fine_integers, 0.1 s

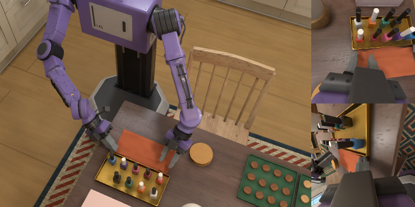R 568 219 772, 16 70 -69, 16 -71 -68, 1. L 550 440 805, 56 -15 -82, -26 -97 0, 34. Camera 1099 562 2003, -53 -18 -82, -39 92 5
56762,21904,77157,-23494,-1156,-2661,120,54973,43955,80457,28979,-3829,9175,3398

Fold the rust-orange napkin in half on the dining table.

56771,21924,77443,-23571,-1179,-2695,1320,54428,44616,81233,28979,-3826,9176,3398
